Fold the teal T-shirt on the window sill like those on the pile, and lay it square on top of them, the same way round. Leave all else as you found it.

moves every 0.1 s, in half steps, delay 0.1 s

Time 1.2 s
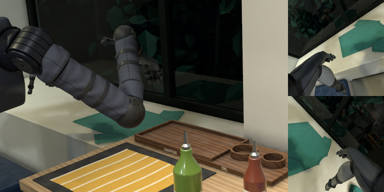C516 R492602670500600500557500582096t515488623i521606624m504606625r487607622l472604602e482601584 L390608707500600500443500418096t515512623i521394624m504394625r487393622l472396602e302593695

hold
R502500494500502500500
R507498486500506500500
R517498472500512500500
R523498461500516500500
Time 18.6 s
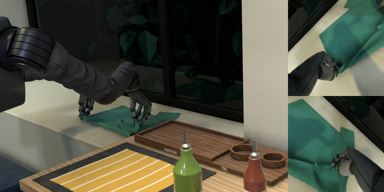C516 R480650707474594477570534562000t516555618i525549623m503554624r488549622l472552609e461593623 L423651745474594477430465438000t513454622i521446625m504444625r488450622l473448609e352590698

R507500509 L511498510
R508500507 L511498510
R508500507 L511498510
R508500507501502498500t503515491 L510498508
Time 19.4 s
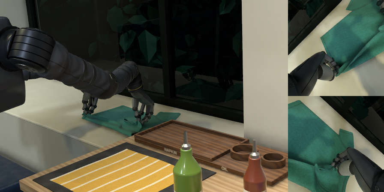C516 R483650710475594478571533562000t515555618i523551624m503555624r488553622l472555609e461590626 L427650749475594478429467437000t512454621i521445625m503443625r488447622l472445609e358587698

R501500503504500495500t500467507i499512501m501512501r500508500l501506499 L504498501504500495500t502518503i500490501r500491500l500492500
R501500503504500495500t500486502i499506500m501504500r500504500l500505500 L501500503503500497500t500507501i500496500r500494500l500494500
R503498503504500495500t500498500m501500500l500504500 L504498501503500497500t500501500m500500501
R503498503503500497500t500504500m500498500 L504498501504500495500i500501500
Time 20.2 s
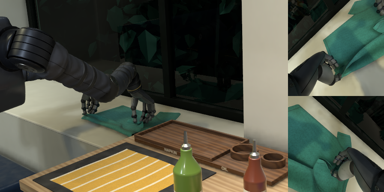C516 R484650712482597484573524564022t515528625i521565625m504565625r488566622l472568609e461592624 L429650750482597483428475436022t515472624i521435625m504435625r488434621l472432609e354589698

R509502512507500494500 L510500508507500494500
R509502510507500492500 L510500508505500493500
R509500510507500492500 L508500507505500493500
R509500510507500494500 L510500508507500494500
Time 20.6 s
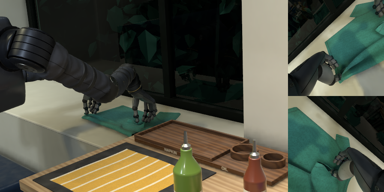C516 R486650714487598488574518565022t515528625i521565625m504565625r488566622l472568609e461592624 L431650752486598487427481435022t515472624i521435625m504435625r488434621l472432609e354590697

R509500510505500493500 L508500507507500494500
R509500512507500492500 L510500508505500493500
R509500512507500492500 L509500510505500493500
R511502510507500492500 L510500508507500494500
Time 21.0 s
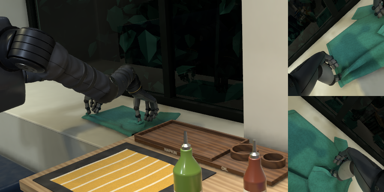C516 R488650717492599493575511566022t515528625i521565625m504565625r488566622l472568609e460592624 L433650754490599491426487434022t515472624i521435625m504435625r488434621l472432609e354590697

R511500510507500492500 L508500507506500496500
R509502510507500492500 L510500508505500493500
R509502510507500492500 L510500508505500493500
R509502510505500493500 L510500508507500494500
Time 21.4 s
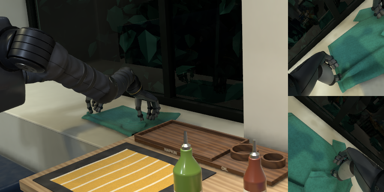C516 R491651719497600497575504566022t515528625i521565625m504565625r488566622l472568609e460593624 L435650755494600495425492434022t515472624i521435625m504435625r488434621l472432609e354591696

R509500512507500494500 L510500508507500494500
R509498512507500492500 L508500507505500493500
R508488507505500493500 L509490505504500495500
R505476504503500497500 L507478505503500497500
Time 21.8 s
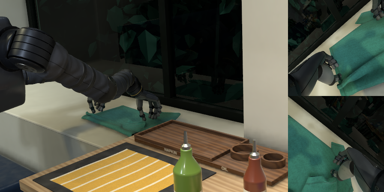C516 R493651722502600502575497566022t515528625i521565625m504565625r488566622l472568609e459592625 L437650757499600499425498434022t515472624i521435625m504435625r488434621l472432609e355591696

R505470504503500497500 L507472505503500497500
R505470504 L505472504503500497500
R505470504501500496500 L504472506503500497500
R505470504503500497500 L504472506503500497500
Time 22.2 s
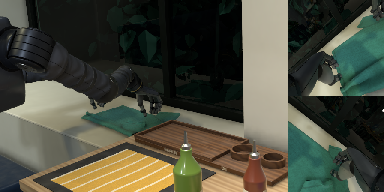C516 R494645723506600505575493566022t515528625i521565625m504565625r488566622l472568609e461592625 L439645759502600502425503434022t515472624i521435625m504435625r488434621l472432609e354590697

R505470504 L507472505504500495500
R505472504503500499500 L507474505
R501482503 L503484503
R500494500 L500494500501500498500
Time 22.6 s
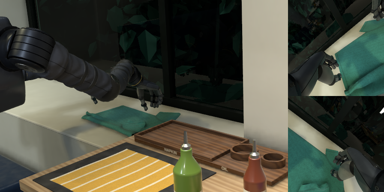C516 R495639724508599507575490566022t515528625i521565625m504565625r488566622l472568609e462591624 L440639760504600504425506434022t515472624i521435625m504435625r488434621l472432609e353589698

hold
hold
B501500500
B509500500
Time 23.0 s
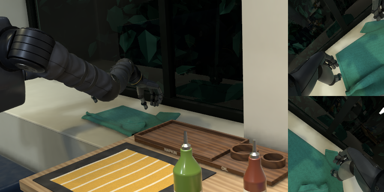C516 R495638724508599507575490566022t515528625i521565625m504565625r488566622l472568609e463591624 L440638760505600505425507434022t515472624i521435625m504435625r488434621l472432609e353590698

B523500500
B538500500
B548500501
B553500501
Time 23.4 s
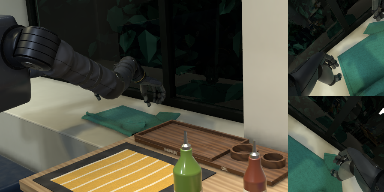C516 R500638731508599507575489566022t515528625i521565625m504565625r488566622l472568609e468591631 L445638767505600505425507434022t515472624i521435625m504435625r488434621l472432609e358590705

B552500500
B545500500
L501498498 B533500500
B517500500
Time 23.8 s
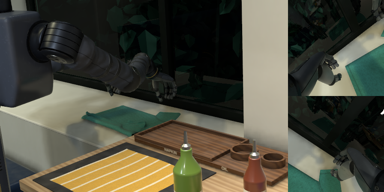C516 R513639750508600507575490566022t515528625i521565625m504565625r488566622l472568609e480591649 L457639786505600504425507434022t515472624i521435625m504435625r488434621l472432609e370590723

R497494497501500498500
R496492494
hold
hold
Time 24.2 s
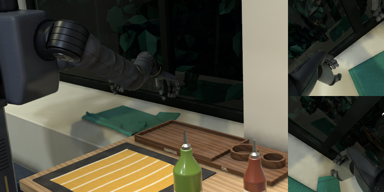C516 R515638753508599507575489566022t515528625i521565625m504565625r488566622l472568609e482591653 L460638789505600505425507434022t515472624i521435625m504435625r488434621l472432609e373589727

hold
hold
hold
R502500494 L501500496
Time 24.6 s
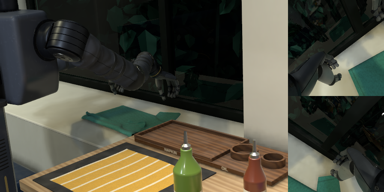C516 R515639753508599507575490566022t515528625i521565625m504565625r488566622l472568609e482591653 L460639789505600505425507434022t515472624i521435625m504435625r488434621l472432609e372589727

R507506492499500502500 L505506493
R511510487 L509510486499500502500
R513510481497500503500 L511510483
R512512479 L511512483497500501500
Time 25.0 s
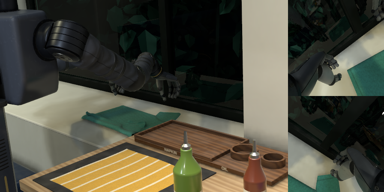C516 R516639752507600506575490566022t515528625i521565625m504565625r488566622l472568609e483592652 L461640788505600504425506434022t515472624i521435625m504435625r488434621l472432609e373590726

R511514481497500503500 L510516484497500503500
R513518481497500503500 L509518486
R513518483499500504500 L509518486499500502500
R510518484499500504500 L507518488499500502500
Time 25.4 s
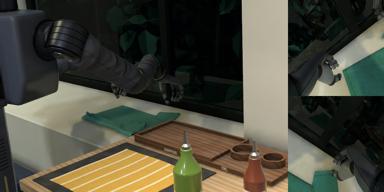C516 R519643747505600504575494566022t515528625i521565625m504565625r488566622l472568609e485593649 L463643784503600503425504434022t515472624i521435625m504435625r488434621l472432609e375591725

R507518486497500503500 L506518489497500501500
R507522488497500503500 L503520492497500501500
R506522489497500503500 L505522493499500502500
R505522491497500503500 L504522495499500504500
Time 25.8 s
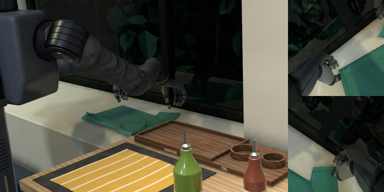C516 R521647744503600502575497566022t515528625i521565625m504565625r488566622l472568609e485594647 L464647782502600501425502434022t515472624i521435625m504435625r488434621l472432609e377592723

R505522493499500504500 L501520496
R504518495 L501516498
R501512496499500502500 L501512498
hold
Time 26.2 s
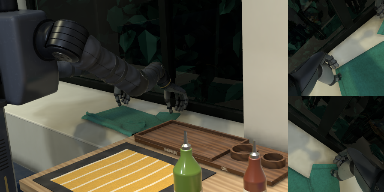C516 R522651742500600501575499566022t515528625i521565625m504565625r488566622l472568609e485595647 L465651781500600501425501434022t515472624i521435625m504435625r488434621l472432609e380592722

R500500500 L500502500
R500500500
hold
hold
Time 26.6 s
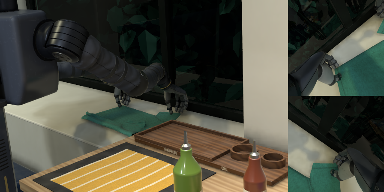C516 R522652742500600500575500566022t515528625i521565625m504565625r488566622l472568609e485595647 L465652781500600501425501434022t515472624i521435625m504435625r488434621l472432609e380592721

R500502500 L500502500
R500506500 L500506500
R500506500 L500508500
R500506500 L500510500
L498510499
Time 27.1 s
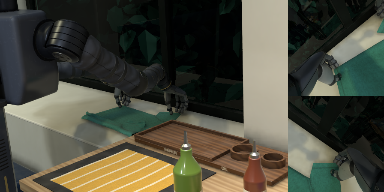C516 R522653742500600500575500566022t515528625i521565625m504565625r488566622l472568609e485595648 L465653781500600501425501434022t515472624i521435625m504435625r488434621l472432609e381592721

R500502500 L498510499
R500504500 Lt500497500r500505500l500505500
Lt500493499i500503500m500502500
R500506500 Lt501488497i500505499m500503499
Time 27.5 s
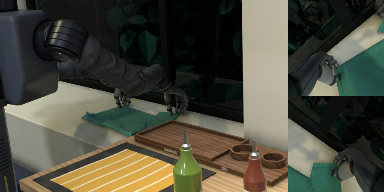C516 R522653742500600501575500566022t515529625i521565625m504565625r488566622l472568609e484595648 L465654781501600501425501434022t515472624i521435625m504435625r488435621l472433609e381592721

Rt500501499i500501500r500498500l500498500 Lt501487496i500507498m500504499r500503500l500502500
R498506499t500505499i500499500m500499500r500495500l500495500 L499508497t501489497i500506498m500504499l500502500
R496508499t501511497i500496499m500498499r500495500 L497506497r500502500
R497506497t502519494i500491497m500495498 L495506496t501494499i500504500m500502500l500502500
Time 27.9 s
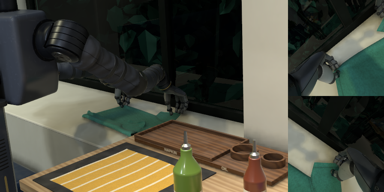C516 R522654742500600501575500566021t515529624i521565625m504565625r488565622l472567609e484595648 L465654781501600501425501434007t516461621i521440624m504438624r488439621l472437609e381592721

R497506497t503526490i499487496m500493498 L495508496t501494498i500505499m500502500r500502500l500502500
R497506497t503524489i499487496m500493498r500499500l500499500 L494508498497500501500m500502500r500502500l500502500
R497504497i499489496m500495499r500498500l500498500 L494510498t500495499m500503500r500503500l500503500
R497504497i500487495m500496499r500497500l500497500 L492510497t500496499m500502500
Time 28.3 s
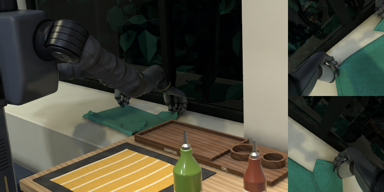C516 R521654742500600501575500566000t515547619i520560624m504558622r488561622l472563609e484596647 L464654780501600501425501434000t516457621i521442624m504441624r488442621l472440609e380593721

R497506497t503511495i500486495m500497500r500497500l500497500 L493510495t500494498i500506499m500502500r500502500
R497506497t503510496i500487496 L493510495t501491497i500508498m500503500
R497508497t503511495i499486495r500498500l501498500 L493512495499500502500t501489495i499510497m500504499r500501500l500501500
R498508495t503510495i499486495m500497499r500498500l501498500 L493512495t501485494i499511496m500505499r500501500
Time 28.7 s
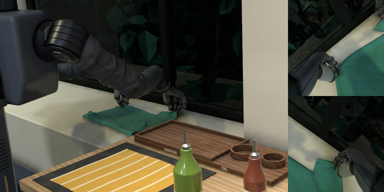C516 R520654741500600501575499566000t515551618i521560624m504556623r488557622l472560609e485597646 L464654780501600501425501434000t516457621i521442625m504443624r488444621l472442609e379594721

R498506495t502508496i499489496r500498500l500497500 L493514495t501484492i499513495m500505498r500502500l500502500
R497506497m500497500r500498500l500498500 L492514497t502483492m500505498
R497508497t503511494i499487495m500496499 L491514497t502480490i499516494m500506498
R497508497t504514493i499486495m501495499 L491514497t503477488i499517493m500507497
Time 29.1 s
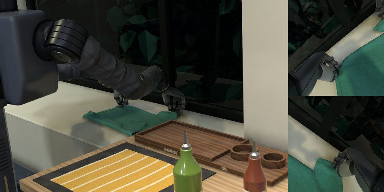C516 R520654741500600501575499566000t515552617i521557624m504555623r488555622l472557609e485597645 L463654779501600501425502434000t516456621i521441625m504444624r488446621l472444609e378594721

R497508497t504515492i499485494r500499500 L491514497i499518493r500501500l501501500
R495508496l500499500 L491516497t503476487i500519493m501507497
Rt504516492i499484493m500494498r500499500l500498500 L491516497m501507497r500501500
R497510497r500499500 Lt503476487m501508497r500501500l500501500
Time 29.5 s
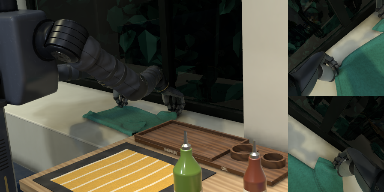C516 R519654740500600501575499566000t515553618i521557624m504555623r488554622l472556609e485598644 L463654779502600501425502434000t516455621i520441625m504445624r488447621l473445609e376595721

hold
Rt504516491i499483493r500499500 L495514496i497519492r500501500l500501500
Rm501494498r500499500l500499500 Lt502475487i497520492l500501500
Lr500501500
